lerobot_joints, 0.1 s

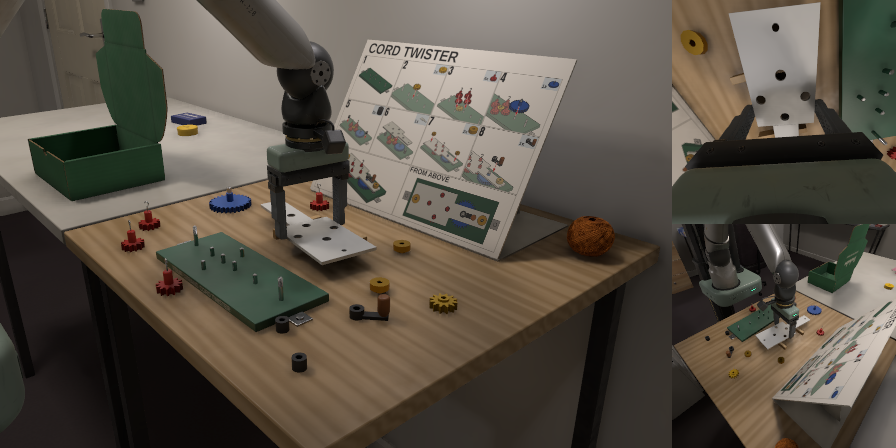R joints 10 32 6 102 -4 46 -83, 557 -48 36, 0 0 -100, -99 15 0, 87. Torso joints 482. Camera 49 -727 383, 59 72 -38, 77 -64 -2
{"j1.pos": 9.5, "j2.pos": 32.4, "j3.pos": 5.5, "j4.pos": 102.0, "j5.pos": -4.2, "j6.pos": 45.6, "j7.pos": -83.1, "grip.pos": 80, "t1.pos": 482.0}

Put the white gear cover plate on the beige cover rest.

{"j1.pos": 9.5, "j2.pos": 32.6, "j3.pos": 5.5, "j4.pos": 101.8, "j5.pos": -4.3, "j6.pos": 45.6, "j7.pos": -83.0, "grip.pos": 70, "t1.pos": 482.0}
